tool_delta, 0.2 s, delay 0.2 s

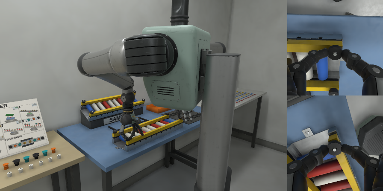R 279 494 1380, 0 100 0, 44 0 -90, 20, tips 0 -20 144, 23 89 140, 0 17 146, -23 88 140. L -85 494 1037, 0 100 1, -76 0 -65, 19, tips 0 19 144, 23 -85 141, 0 -18 146, -23 -87 141. Base. Camera 579, 0 23 97, 100 0 0

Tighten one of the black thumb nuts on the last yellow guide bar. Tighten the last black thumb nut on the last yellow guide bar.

R501500500500500610486t500520492i500498501m500468484r500493503 L500501500500500599485t500480491i500507504m500533483r500508503 B500500500
